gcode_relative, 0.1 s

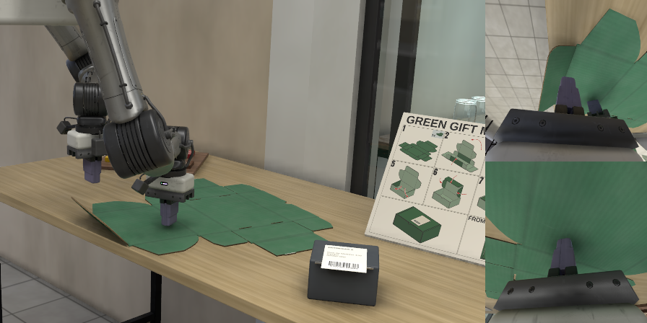R 288 -133 24, 0 0 -100, -56 83 0, 0. L 154 -17 107, 1 1 -100, 99 10 1, 0. Base. Camera -423 -1490 532, 54 81 -24, 84 -54 4

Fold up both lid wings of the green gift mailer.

T1 G91 G1 X-2.3 Y-6.6 Z7.1 A0.1 B0.0 C-1.0 S0.3
T2 G91 G1 X4.9 Y8.1 Z-1.9 A0.3 B-0.2 C3.7 S1.2
